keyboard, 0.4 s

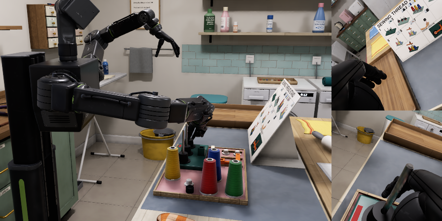R 94 441 1254, -34 93 14, 37 0 93, 47, tips 13 10 104, 20 68 105, 5 69 105, -8 34 53, -18 33 47. L 6 135 1583, 0 100 0, -100 0 3, 81, tips 13 10 103, 18 -89 104, 3 -90 105, -11 -90 102, -24 -88 86. Base. Camera 500, 0 25 97, 100 0 0

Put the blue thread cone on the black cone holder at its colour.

R> d1 r81 s3 x1 index 0 1 0 ring 0 0 3 little 0 0 1
